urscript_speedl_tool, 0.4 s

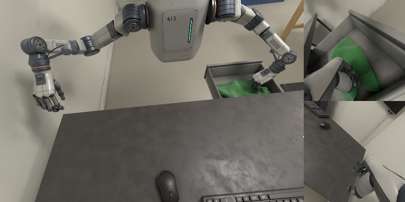R -406 491 397, 0 100 0, 14 0 -99, 36, tips 15 21 124, 21 72 125, 4 72 125, -12 73 122, -27 75 109. L 573 763 671, 20 98 1, 98 -20 7, 2, tips 15 -34 125, 21 -51 126, 5 -51 126, -13 -49 122, -28 -52 110. Camera 790, -6 79 61, 100 8 0

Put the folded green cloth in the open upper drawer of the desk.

speedl(in_tool([0.000, 0.000, 0.000, 0.00, 0.00, 0.00]), a=5) # right
rq_move(158) # right
set_thumb([0.000, 0.000, 0.000]) # right
set_index([0.000, 0.000, 0.000]) # right
set_middle([0.000, 0.000, 0.000]) # right
set_ring([0.000, 0.000, 0.000]) # right
set_little([0.000, 0.000, 0.000]) # right
speedl(in_tool([0.000, 0.003, -0.010, 0.00, 0.00, 0.00]), a=5) # left
rq_move(132) # left
set_thumb([-0.005, 0.099, 0.020]) # left
set_index([0.000, -0.082, 0.005]) # left
set_middle([0.000, -0.058, 0.004]) # left
set_ring([0.002, -0.058, -0.001]) # left
set_little([0.004, -0.039, -0.004]) # left
